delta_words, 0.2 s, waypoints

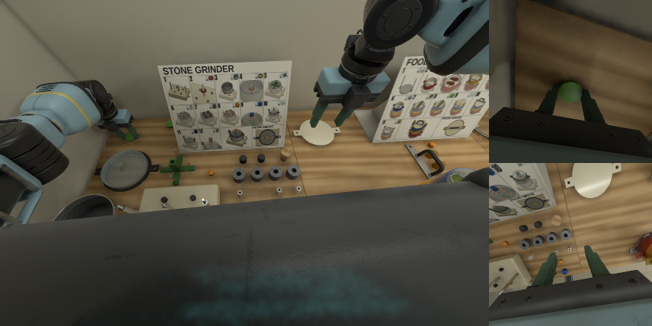R 202 296 288, 0 100 0, 100 0 6, 52. L -483 539 440, 0 100 0, 99 0 11, 41. Base. Head -6 60. Camera 552, 0 87 50, 100 0 0

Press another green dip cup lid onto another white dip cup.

L up 3 close 10 B500500500 E501500
